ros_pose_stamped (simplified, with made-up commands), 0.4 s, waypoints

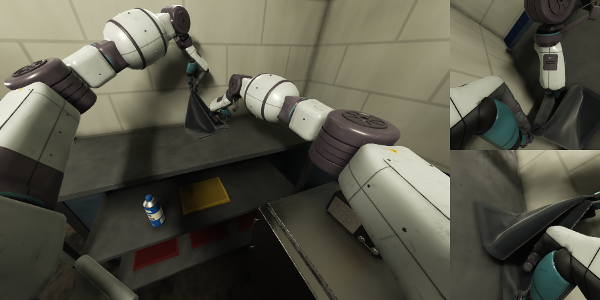R 823 389 1247, 46 8 -89, -10 99 3, 23, tips 21 28 153, 22 89 155, 8 54 93. L 779 517 1424, 4 42 -91, -75 61 25, 0, tips 20 -47 154, 25 -65 155, 9 -56 78. Head 25 33. Camera 118 38 1563, 76 35 -54, 42 -91 0
right_pose: {position: {x: 0.8235, y: 0.3890, z: 1.2470}, orientation: {x: -0.046, y: 0.970, z: 0.029, w: 0.236}}
right_gripper: {position: 0.0232}
right_thumb: {thumb_x: 0.0210, thumb_y: 0.0278, thumb_z: 0.1530}
right_index: {index_x: 0.0223, index_y: 0.0887, index_z: 0.1551}
right_middle: {middle_x: 0.0084, middle_y: 0.0541, middle_z: 0.0929}
left_pose: {position: {x: 0.7793, y: 0.5172, z: 1.4243}, orientation: {x: -0.397, y: 0.892, z: 0.189, w: 0.107}}
left_gripper: {position: 0.0000}
left_thumb: {thumb_x: 0.0198, thumb_y: -0.0467, thumb_z: 0.1538}
left_index: {index_x: 0.0249, index_y: -0.0648, index_z: 0.1551}
left_middle: {middle_x: 0.0089, middle_y: -0.0556, middle_z: 0.0783}
head: {pan: 0.436, tilt: 0.576}

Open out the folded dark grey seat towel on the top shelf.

right_pose: {position: {x: 0.8321, y: 0.3979, z: 1.2236}, orientation: {x: -0.030, y: 0.971, z: 0.025, w: 0.235}}
right_gripper: {position: 0.0234}
right_thumb: {thumb_x: 0.0212, thumb_y: 0.0276, thumb_z: 0.1533}
right_index: {index_x: 0.0222, index_y: 0.0883, index_z: 0.1551}
right_middle: {middle_x: 0.0084, middle_y: 0.0543, middle_z: 0.0923}
left_pose: {position: {x: 0.7791, y: 0.5166, z: 1.4250}, orientation: {x: -0.397, y: 0.892, z: 0.189, w: 0.107}}
left_thumb: {thumb_x: 0.0251, thumb_y: -0.0783, thumb_z: 0.1409}
left_index: {index_x: 0.0307, index_y: -0.0349, index_z: 0.1416}
left_middle: {middle_x: 0.0089, middle_y: -0.0557, middle_z: 0.0782}
